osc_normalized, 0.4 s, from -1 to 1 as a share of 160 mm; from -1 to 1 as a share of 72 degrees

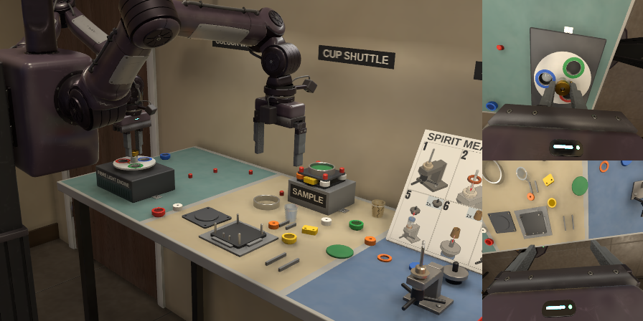R 362 -495 1120, 0 0 -100, 0 -100 0, 110. L 361 122 982, 0 0 -100, -99 -10 0, 28. Base. Camera -482 -1312 1485, 64 71 -31, 75 -67 1

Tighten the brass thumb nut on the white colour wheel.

[0.000, 0.000, 0.000, 0.000, 0.000, 0.000, -1.00, 0.000, 0.000, 0.000, 0.000, 0.001, -0.664, 1.00, 0.000, 0.000, 0.000]
